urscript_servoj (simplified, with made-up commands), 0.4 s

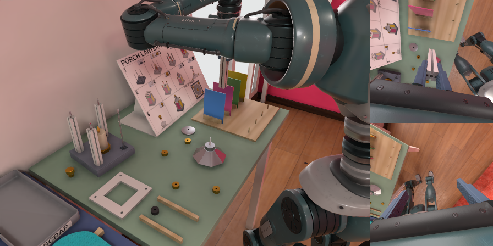R joints 93 52 -62 119 -73 115 -109, 357 -215 383, 0 0 -100, 0 -100 0, 110. L joints 86 61 -72 123 -84 103 16, 373 243 295, 0 0 -100, -72 -70 0, 20. Torso joints 453. Base. Camera -458 493 614, 82 -12 -55, -15 -99 0
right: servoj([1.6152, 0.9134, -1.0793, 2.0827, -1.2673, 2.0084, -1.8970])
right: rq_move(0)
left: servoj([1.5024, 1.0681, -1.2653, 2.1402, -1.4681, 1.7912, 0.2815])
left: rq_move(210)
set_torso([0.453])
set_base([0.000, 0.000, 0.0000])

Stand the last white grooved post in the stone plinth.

left: servoj([1.4786, 1.3863, -1.2008, 2.2052, -1.4117, 1.8081, 0.0179])
left: rq_move(233)
set_base([0.000, 0.000, -0.0002])
